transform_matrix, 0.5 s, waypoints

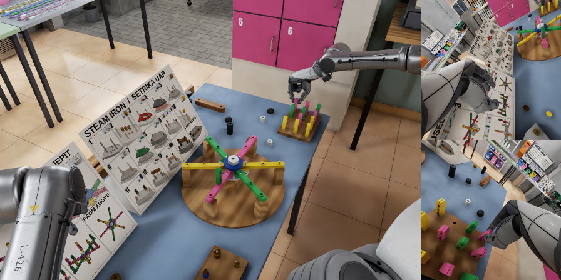R 803 -323 68, 0 0 -100, 83 56 0, 0, tips 17 38 134, 17 60 135, 7 47 72, -11 45 63. L 484 532 244, 0 0 -100, -92 40 0, 32, tips 15 -27 134, 25 -75 135, 7 -75 135, -11 -44 71. Base. Camera -8 464 804, 68 -34 -66, -46 -89 -2
right matrix: -0.556 0.831 0.000 0.803 0.831 0.556 -0.002 -0.323 -0.002 0.000 -1.000 0.068; gripper: 0.000; thumb: 0.017 0.038 0.134; index: 0.017 0.060 0.135; middle: 0.007 0.047 0.072; ring: -0.011 0.045 0.063
left matrix: -0.400 -0.916 0.002 0.484 -0.916 0.400 0.000 0.532 -0.001 -0.002 -1.000 0.244; gripper: 0.032; thumb: 0.015 -0.027 0.134; index: 0.025 -0.075 0.135; middle: 0.007 -0.075 0.135; ring: -0.011 -0.044 0.071
base: 0.000 0.000 0.000

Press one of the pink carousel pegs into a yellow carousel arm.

right matrix: -0.556 0.831 0.000 0.802 0.831 0.556 -0.002 -0.323 -0.001 -0.001 -1.000 0.085; gripper: 0.001; thumb: 0.019 0.065 0.122; index: 0.022 0.034 0.122; middle: 0.007 0.049 0.068; ring: -0.011 0.046 0.061
left matrix: -0.400 -0.916 0.004 0.484 -0.916 0.400 0.000 0.532 -0.001 -0.003 -1.000 0.244; thumb: 0.014 -0.026 0.134; index: 0.025 -0.074 0.135; middle: 0.007 -0.076 0.135
